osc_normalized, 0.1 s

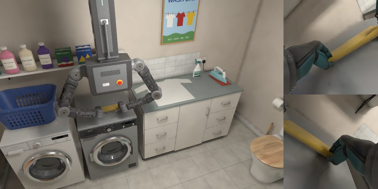R 264 -96 877, 43 0 -90, 90 3 43, 4, tips 17 39 123, 21 58 125, 4 58 125, -13 52 122. L 255 119 875, 42 2 -91, -91 -3 -42, 4, tips 16 -40 123, 20 -60 125, 4 -58 125, -13 -56 122. Base. Camera -1378 140 2166, 79 -23 -56, -29 -96 -1

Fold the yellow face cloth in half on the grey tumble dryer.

[0.006, -0.003, -0.001, 0.000, 0.000, 0.000, 1.00, 0.000, -0.007, 0.001, 0.000, 0.006, 0.000, 0.000, 0.000, 0.000, 0.000, 0.000, 0.000, 0.000, 0.000, 0.000, 0.000, 0.000, 0.000, 1.00, 0.000, 0.000, 0.000, 0.000, 0.000, 0.000, 0.000, 0.000, 0.000, 0.000, 0.000, 0.000, 0.000, 0.000, 0.000]
